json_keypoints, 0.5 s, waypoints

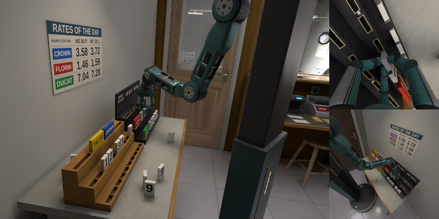R 533 -7 117, 8 1 -100, -90 42 -7, 12, tips 0 -13 150, 15 9 153, -11 6 150. Base. Camera -323 753 503, 64 -70 -31, -72 -69 7
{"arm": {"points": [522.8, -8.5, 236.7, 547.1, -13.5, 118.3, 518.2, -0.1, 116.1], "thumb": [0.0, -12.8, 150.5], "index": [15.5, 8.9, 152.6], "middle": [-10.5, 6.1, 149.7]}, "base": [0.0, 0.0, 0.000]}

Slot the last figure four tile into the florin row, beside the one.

{"arm": {"points": [520.7, -8.7, 231.8, 542.4, -10.6, 113.4, 524.0, -2.0, 111.6], "thumb": [0.0, -12.7, 150.4], "index": [14.3, 7.8, 151.9], "middle": [-10.6, 5.6, 149.7]}}
